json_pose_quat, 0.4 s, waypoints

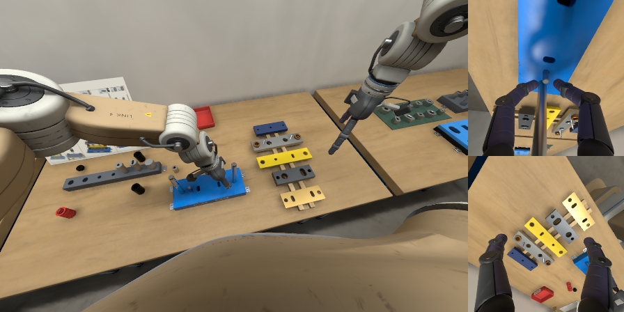R 329 -404 234, 0 0 -100, -70 71 0, 126, tips 0 -74 146, 0 74 147. L 338 -43 72, 5 -27 -96, 97 26 -2, 24, tips 0 20 146, 0 -20 147. Base. Head -13 56. Camera 88 -19 598, 54 -12 -83, -23 -97 0
{"right": {"position": [0.329, -0.404, 0.234], "rotation": [0.000, 0.381, -0.925, -0.002], "gripper": 0.126, "thumb": [0.000, -0.074, 0.146], "index": [0.000, 0.074, 0.147]}, "left": {"position": [0.338, -0.043, 0.072], "rotation": [0.104, 0.603, 0.786, -0.090], "gripper": 0.024, "thumb": [0.000, 0.020, 0.146], "index": [0.000, -0.020, 0.147]}, "base": [0.000, 0.000, 0.000], "head": [-0.229, 0.983]}

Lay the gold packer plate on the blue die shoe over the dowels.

{"right": {"position": [0.329, -0.404, 0.235], "rotation": [0.000, 0.381, -0.925, -0.001]}, "left": {"position": [0.339, -0.044, 0.185], "rotation": [0.103, 0.603, 0.786, -0.090], "gripper": 0.025, "thumb": [0.000, 0.021, 0.146], "index": [0.000, -0.021, 0.147]}}
